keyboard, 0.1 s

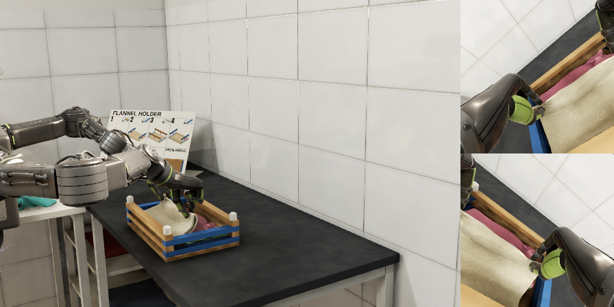R -120 452 1361, 14 98 16, 82 -20 53, 0, tips 14 30 124, 18 46 124, 7 45 63, -10 43 56, -22 42 51. L -211 455 1529, 21 98 3, -91 21 -37, 0, tips 15 -33 124, 17 -52 125, 7 -45 63, -10 -43 56, -22 -42 51. Base. Camera 549, -1 21 98, 100 3 0

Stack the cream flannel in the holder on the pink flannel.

R> d5 f5 w2 l1 x1 L> d5 f6 w2 l1
